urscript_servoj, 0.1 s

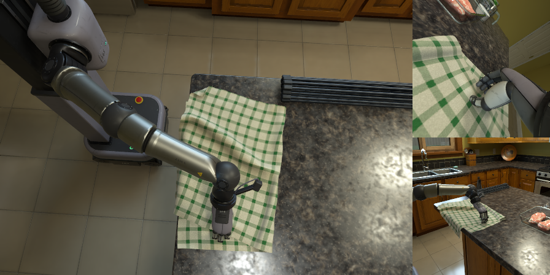R joints 116 38 22 33 -75 -72 80, 568 -549 927, 3 -4 -100, -4 -100 3, 23, tips 13 23 103, 18 58 104, 3 60 105, -10 57 102. Torso joints 661. Camera 519 -581 1767, -2 32 -95, 100 7 0
servoj([2.0270, 0.6671, 0.3911, 0.5800, -1.3083, -1.2575, 1.4037])
rq_move(183)
set_thumb([0.013, 0.023, 0.103])
set_index([0.018, 0.058, 0.104])
set_middle([0.003, 0.060, 0.105])
set_ring([-0.010, 0.057, 0.102])
set_torso([0.661])

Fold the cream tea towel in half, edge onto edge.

servoj([2.0449, 0.6674, 0.3830, 0.6133, -1.3156, -1.2576, 1.4272])
rq_move(255)
set_thumb([0.018, 0.059, 0.085])
set_index([0.017, 0.037, 0.097])
set_middle([0.003, 0.047, 0.101])
set_ring([-0.010, 0.054, 0.102])
